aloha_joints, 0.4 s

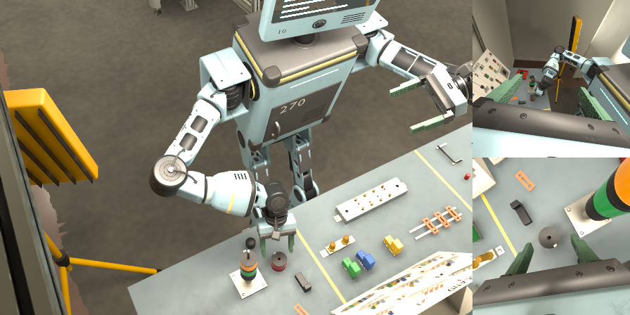R joints 97 59 -107 124 -128 73 90, 431 -287 79, 36 -12 -93, -29 -96 1, 74. L joints 101 20 -37 77 -55 86 -33, 442 25 572, -25 -91 -34, -96 27 -1, 110. Torso joints 500. Base. Camera 918 -649 1376, -54 25 -80, 45 89 -2
[1.768, 0.347, -0.653, 1.351, -0.967, 1.498, -0.571, 1.00, 1.685, 1.027, -1.865, 2.156, -2.231, 1.277, 1.579, 0.67, 0.500, 0.000, 0.000, 0.000]

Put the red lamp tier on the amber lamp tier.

[1.767, 0.347, -0.653, 1.350, -0.966, 1.499, -0.572, 1.00, 1.671, 1.021, -1.870, 2.150, -2.256, 1.251, 1.558, 0.67, 0.500, 0.000, 0.000, 0.000]
